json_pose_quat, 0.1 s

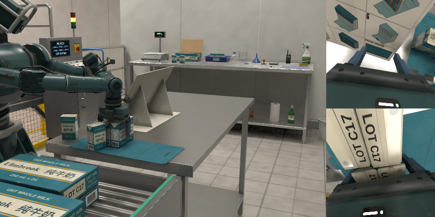R 564 -144 44, 0 0 -100, 97 -25 0, 110. L 487 169 156, 63 -11 -77, -17 -99 0, 78. Base. Camera 945 -1456 471, -13 96 -23, 99 14 0
{"right": {"position": [0.564, -0.144, 0.044], "rotation": [0.000, -0.792, -0.610, -0.003], "gripper": 0.110}, "left": {"position": [0.487, 0.169, 0.156], "rotation": [0.027, 0.937, -0.081, 0.338], "gripper": 0.078}, "base": [0.000, 0.000, 0.000]}

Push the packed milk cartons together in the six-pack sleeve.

{"right": {"position": [0.562, -0.149, 0.045], "rotation": [0.000, -0.789, -0.614, -0.003]}, "left": {"position": [0.488, 0.169, 0.158], "rotation": [0.028, 0.937, -0.081, 0.339]}}
